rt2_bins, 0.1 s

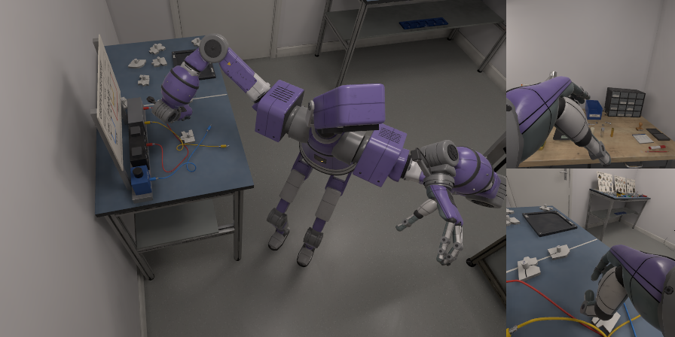R 156 -611 93, -8 -37 -93, -97 23 0, 11, tips 17 29 107, 17 65 108, 6 43 74, -10 40 66. L 416 342 454, 77 -17 -62, -50 -76 -41, 96, tips 15 12 123, 21 -106 124, 4 -106 125, -13 -107 122. Base. Camera 899 147 1172, -52 -27 -81, -51 86 4

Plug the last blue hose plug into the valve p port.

0 123 139 127 127 129 105 226 128 128 128 128 128 128 128 128 128 128 128 128 128 128 128 128 128 128 0 128 128 128 128 128 128 128 128 128 128 128 128 128 128 128
